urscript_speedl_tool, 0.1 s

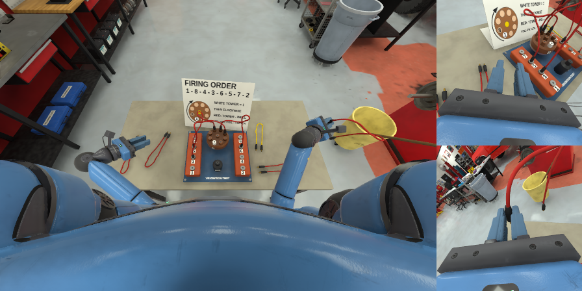R 493 532 389, 79 26 56, 44 41 -80, 14. L -348 609 338, 61 44 66, 73 0 -68, 23. Base. Head 0 63. Camera 832, 0 89 45, 100 0 0

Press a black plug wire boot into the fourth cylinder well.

speedl(in_tool([0.000, 0.000, 0.000, 0.00, 0.00, 0.00]), a=5) # right
rq_move(255) # right
speedl(in_tool([0.000, 0.000, 0.000, 0.00, 0.00, 0.00]), a=5) # left
rq_move(193) # left
set_base([0.000, 0.000, 0.00])
set_head([0.00, 0.00])
